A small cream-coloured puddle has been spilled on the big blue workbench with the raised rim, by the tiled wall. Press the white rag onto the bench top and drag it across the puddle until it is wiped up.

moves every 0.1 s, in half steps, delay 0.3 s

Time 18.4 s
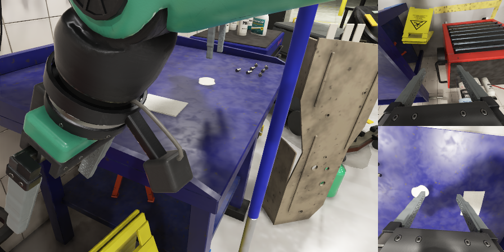C531 R526557459500600500456500410080e543453419 L468556305457588521456500410080e543475268

hold
B499497504
B496491514
B492481528
B489471542
B486463554
B484457564
B482453570
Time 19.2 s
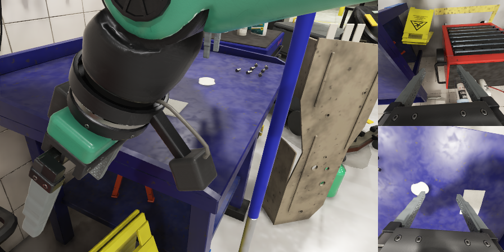C531 R521557462500600500463500407080e542453424 L475556304455588518463500407080e553475273

B482450574
B482450575
B482451572
B483455567
B485461559
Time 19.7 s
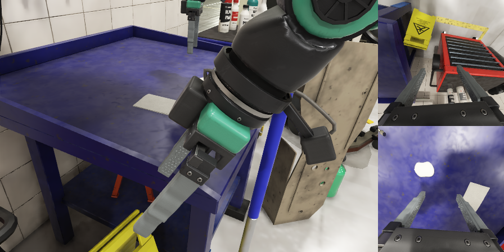C531 R504557472500600500488500401080e534453440 L500556307452588506488500401080e584475297

B488468549
B491476536
B494485522
hold
hold
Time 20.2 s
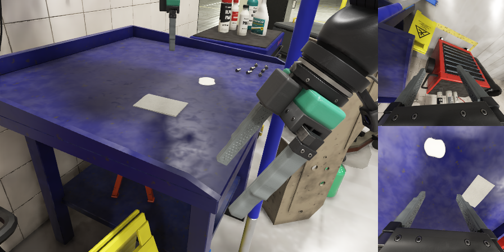C531 R489557476500600500509500400080e525453451 L519556314452588496509500400080e603475321

hold
hold
hold
hold
R500506500 L500506500
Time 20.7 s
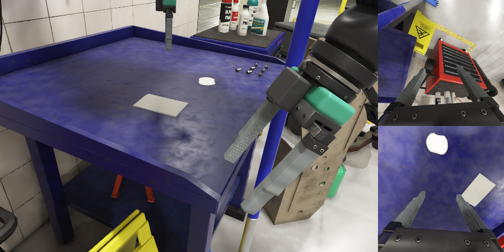C531 R488557476500600500510500401080e524453451 L520556314452588495510500401080e604475322

R500520500e500520500 L500520500e500520500
R500538500e502538500 L500538500e500538500
R500554500e504554498 L500552500e498550500
R500560500e504560498 L500560500e500558500
R500556500e498556502 L500556500e502558500
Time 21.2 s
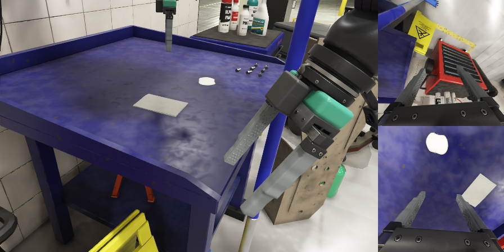C531 R488560476500600500510500401080e524456451 L520559314452588495510500401080e604477322

R498542500e496542502 L500542500e502544500
hold
L500508500
R500502500
hold
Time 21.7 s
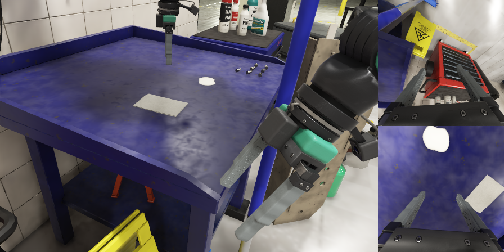C531 R488570476500600500510500401080e524466451 L520569314452588495510500401080e604487323

hold
R496502498500500502460
R486504491502504504500
R459508470503510514500e511528468
R432510445505518522500e522548443
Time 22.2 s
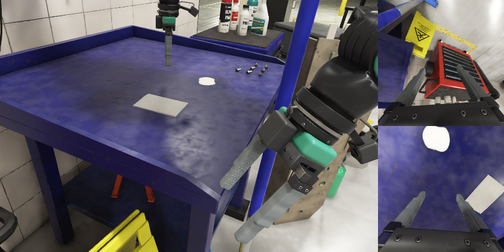C531 R488570476500600500510500401076e524466451 L520569314452588495510500401080e604487323

R420512419505524530500e537564424
R424512401503528532500e543564418
R445516386499532530500e553562420
R467520379495534524500e557556424
R499528380493536518500e561550431
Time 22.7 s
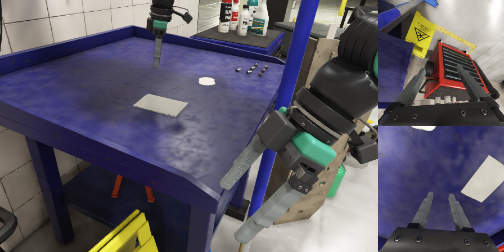C531 R476572464486599504498504400040e528474440 L520569314452588495510500401080e604487322

R525536387492536510500e561542439
R552544404492536502500
R569550421494534496500
R572546445498528492500
R564540463500522492500
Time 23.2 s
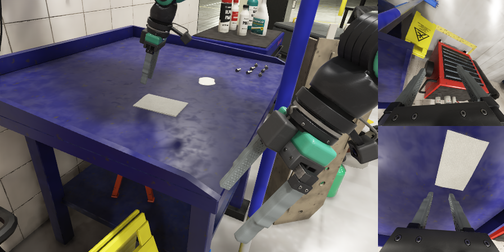C531 R476578441476597506473499404040e540484426 L520569314452588495510500401080e604487322

R541526480
R522514491500506496500
hold
hold
hold
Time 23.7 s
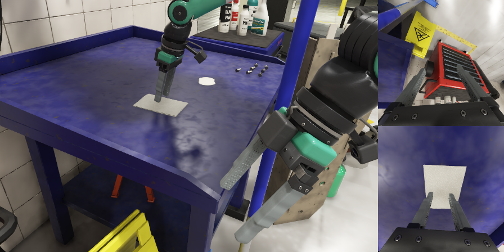C531 R487585433481598508459500409040e546487422 L520569314452588495510500401080e604488322

hold
R500504500
R500510500
R500512500
R500514500
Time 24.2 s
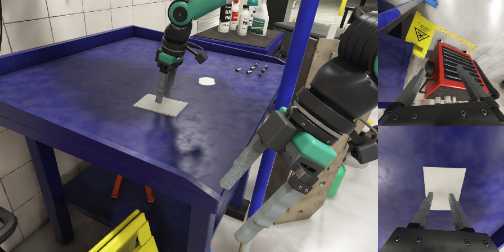C531 R487585433482598508459500409040e546487422 L520569314452588495510500401080e604488323

R500514500
R500516500
R500514500
R500516500
R502500500
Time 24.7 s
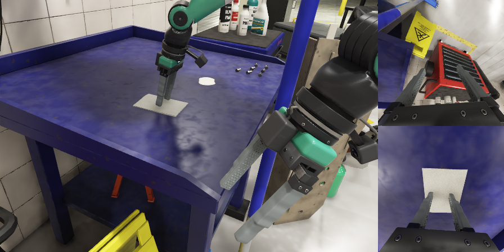C531 R487588433482598508459500409040e542485423 L520569314452588495510500401080e604488323

hold
hold
hold
hold
hold
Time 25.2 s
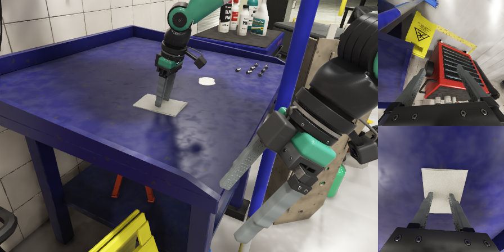C531 R487589433482598508459500409040e541485423 L520569314452588495510500401080e604488323

R502506498
R504510502
R517510517500502500500
R532510541
R555510570500506498500
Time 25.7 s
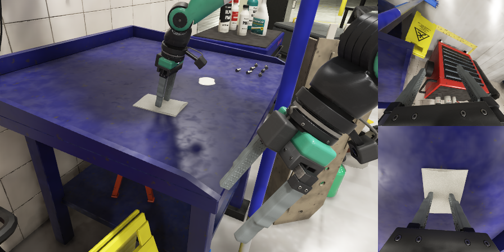C531 R487589433482598508459500409040e541485423 L520569314452588495510500401080e604487323

R572510591502508498500
R583510605502508498500
R587510608502510500500
R587510606504510502500
R582510601504512502500
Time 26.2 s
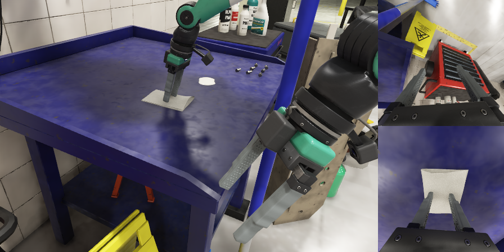C531 R495589446481598508455499410040e550488427 L520569314452588495510500401080e604488323

R574510591504512502500
R567510579504512502500
R559508570504510502500
R555508562504508502500
R551508560504508502500
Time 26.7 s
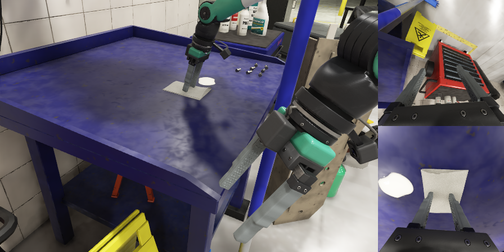C531 R509589467479597511449499414040e558489430 L520569314452588495510500401080e604488323

R547508558504510504500
R547508558504510504500
R546508556504510504500
R546508556506510502500
R546508556506512502500
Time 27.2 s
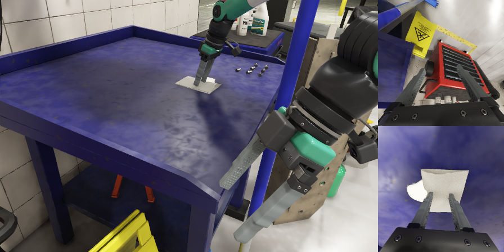C531 R518589479477596514444499417040e560489434 L520569314452588495510500401080e604488323

R546508556506512504500
R546508556504512504500
R544508554506510504500
R542508550506510504500
R538508544506510504500
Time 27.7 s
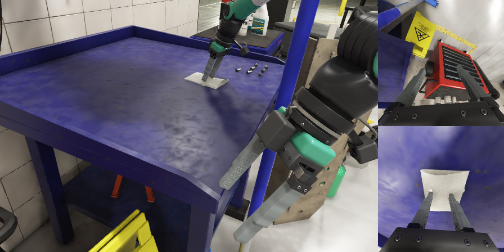C531 R527588491475595519437499422040e561488439 L520569314452588495510500401080e604487323

R536508539504510502500
R529508533504508502500
R527508527
R523508521504506500500
R521508515
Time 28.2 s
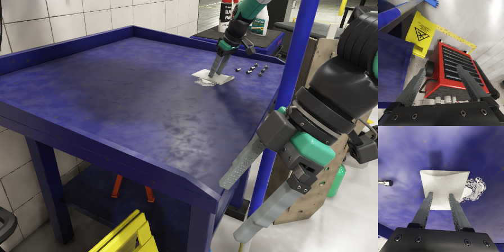C531 R533588501473593524432499426040e562486447 L520569314452588495510500401080e604487323

R512508501
R504510490500500498500
R493510478498496496500
R489510468496494494500
R480510457496492494500
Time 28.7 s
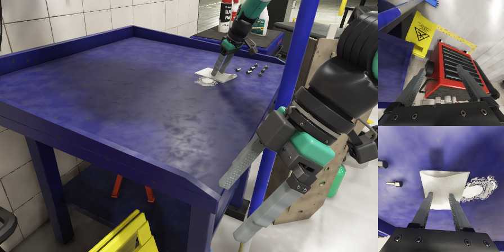C531 R535588504472592526431500428040e563484450 L520569314452588495510500401080e604488323

R476510447494492494500
R471510441494492494500
R467510437494490494500
R463510434494488494500
R461510432494488492500
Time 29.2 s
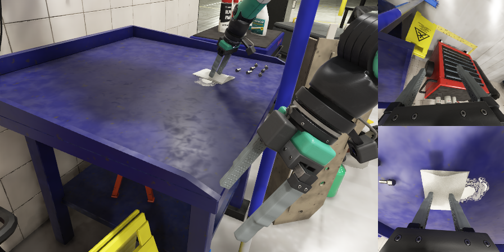C531 R531588499474594523434500425039e562486444 L520569314452588495510500401080e604488322

R461510430494488492500
R459510428494488492500
R459510428494488494500
R461510428494490494500
R461510430494490494500
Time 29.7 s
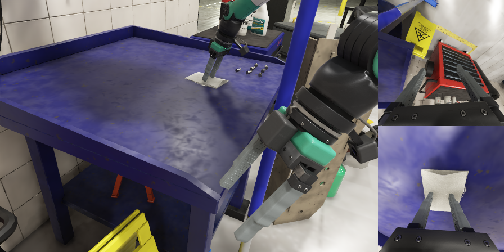C531 R523588487477596518440501420039e561488437 L520569314452588495510500401080e604487322

R461510430494490494500
R461510432496490494500
R461510430496490496500
R461510430496490496500
R463510434496492496500
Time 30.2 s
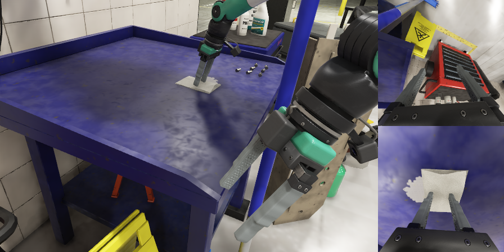C531 R515589475479597514446500416039e559489432 L520569314452588495510500401080e604487322

R474510449
hold
hold
hold
hold
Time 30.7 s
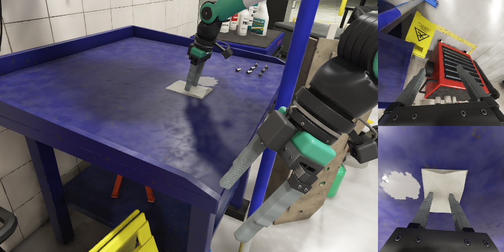C531 R508589465481597512450500414039e558489429 L520569314452588495510500401080e604487322

R502510492
hold
hold
hold
R502488492
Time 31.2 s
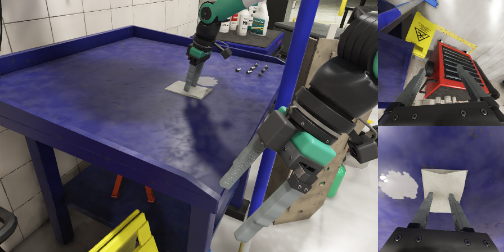C531 R508589464481597511450500413039e558489429 L520569314452588495510500401080e604487323

R502468492500500500540
R502448496506500510500
R502434500515500517500
R504424498519500525500
R504414498521498527500
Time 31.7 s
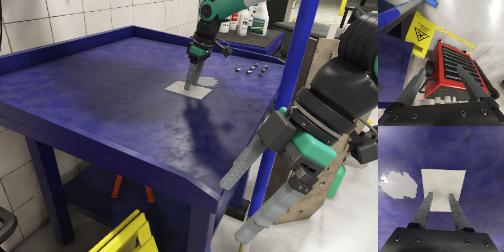C531 R508585463480597512450500413045e561490426 L520569314452588495510500401080e604488322

R502404498521498529500
R502404498519500527500
R502428498513500519500
hold
hold
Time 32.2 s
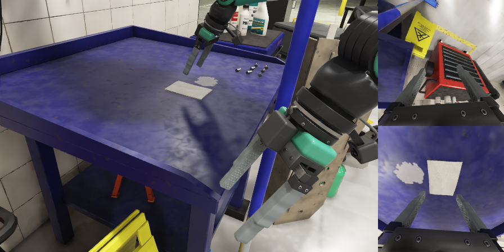C531 R509567463463590524450503413079e578491414 L520569314452588495510500401080e604488322

R498496500502500502500
R500498500
hold
hold
hold
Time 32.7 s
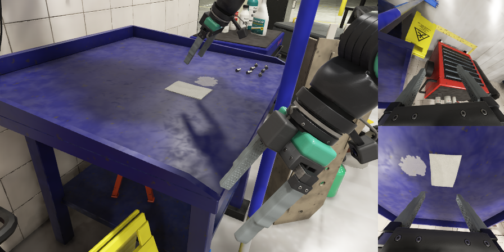C531 R509562463459587527450503414079e581490412 L520569314452588495510500401080e604488323

hold
hold
hold
hold
hold
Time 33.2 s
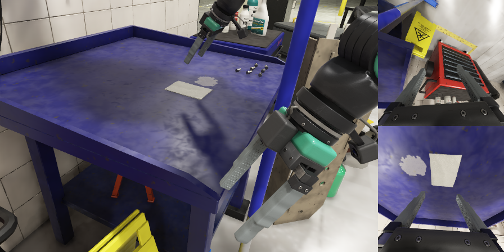C531 R509562463459587527450503414079e581490412 L520569314452588495510500401080e604488323

hold
hold
hold
hold
hold
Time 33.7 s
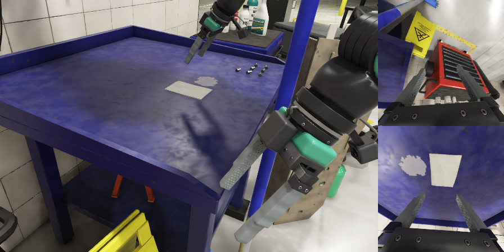C531 R509562463459587527450503414079e581490412 L520569314452588495510500401080e604488323

hold
hold
hold
hold
hold
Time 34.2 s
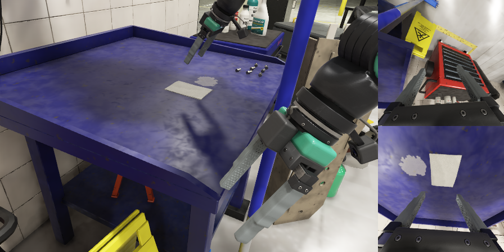C531 R509562463459587527450503414079e581490412 L520569314452588495510500401080e604488323

done
